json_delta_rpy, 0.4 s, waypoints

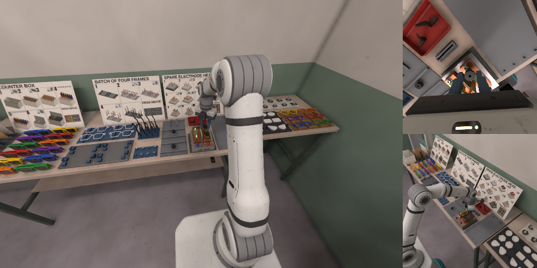R 596 11 94, 0 0 -100, -59 -80 0, 31. Base. Camera 4 136 616, 70 -12 -70, -17 -99 0

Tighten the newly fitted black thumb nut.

{"arm": {"position": {"x": -0.1, "y": -0.2, "z": -0.4}, "rotation": {"roll": 0.4, "pitch": -0.1, "yaw": 22.5}, "grip": 0.17}}
